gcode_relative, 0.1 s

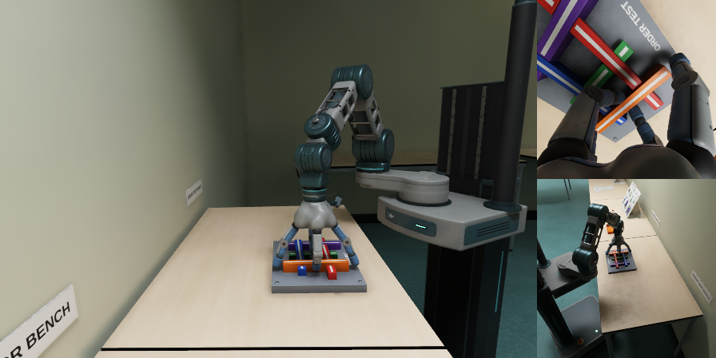R 489 49 45, 0 3 -100, 44 90 3, 15, tips 0 -17 157, 97 0 156, 0 17 157, -97 0 156. Base. Camera 896 685 409, -40 -89 -20, -91 41 -3

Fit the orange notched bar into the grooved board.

G91 G1 X0.2 Y0.3 Z-2.2 A0.0 B0.0 C0.0 S0.5
